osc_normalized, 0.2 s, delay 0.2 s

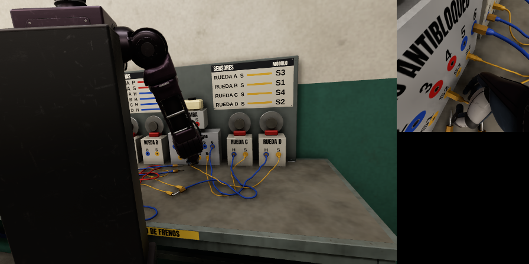R 522 -259 34, 62 39 -68, -20 -76 -62, 13, tips 14 21 91, 14 58 91, 5 36 62, -9 34 56, -18 33 50. Base. Camera -543 -204 423, 97 -11 -22, -13 -99 -7

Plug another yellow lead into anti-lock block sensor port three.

[-0.136, 0.010, 0.100, 0.013, 0.014, 0.029, 0.68, 0.000, 0.000, 0.000, 0.000, 0.000, 0.000, 0.000, 0.000, 0.000, 0.000, 0.000, -0.010, 0.000, 0.000, 0.000, 0.000, 0.000, 0.000]
